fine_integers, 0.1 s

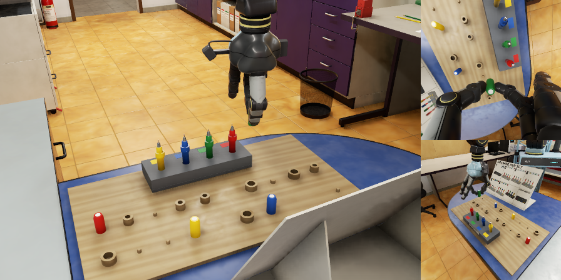R 581 -359 183, 3 -4 -100, 56 -82 5, 13, tips 0 -20 175, 30 101 175, 0 16 177, -30 99 175. Camera 254 378 566, 44 -75 -49, -87 -49 -3
58077,-35856,18344,29573,9145,214,1282,0,-2006,17500,3034,10090,17460,0,1605,17701,-3034,9930,17488

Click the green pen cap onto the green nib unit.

62467,-35427,18328,28969,10936,257,0,0,-552,16865,3034,10691,17035,0,-758,16592,-3034,9908,17500
